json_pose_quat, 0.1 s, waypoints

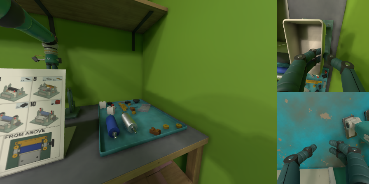R -83 -337 346, 0 0 -100, 34 94 0, 33, tips 0 -26 146, 12 24 147, -12 24 147. L 200 819 1011, -2 -4 -100, 31 95 -4, 0, tips 0 7 144, 12 -6 146, -12 -6 146. Base. Head 46 11. Camera 169 66 1047, 68 71 -19, 72 -70 0
{"right": {"position": [-0.083, -0.337, 0.346], "rotation": [0.001, 0.174, 0.985, 0.000], "gripper": 0.033, "thumb": [0.000, -0.026, 0.146], "index": [0.012, 0.024, 0.147], "middle": [-0.012, 0.024, 0.147]}, "left": {"position": [0.200, 0.819, 1.011], "rotation": [0.008, -0.158, -0.987, 0.021], "gripper": 0.000, "thumb": [0.000, 0.007, 0.144], "index": [0.012, -0.006, 0.146], "middle": [-0.012, -0.006, 0.146]}, "base": [0.000, 0.000, 0.000], "head": [0.801, 0.192]}

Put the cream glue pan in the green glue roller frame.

{"right": {"position": [-0.083, -0.336, 0.347], "rotation": [0.001, 0.174, 0.985, -0.001]}, "left": {"position": [0.202, 0.817, 1.007], "rotation": [0.015, -0.161, -0.986, 0.039], "gripper": 0.001, "thumb": [0.000, -0.017, 0.129], "index": [0.012, 0.016, 0.134], "middle": [-0.012, 0.015, 0.134]}, "head": [0.801, 0.176]}
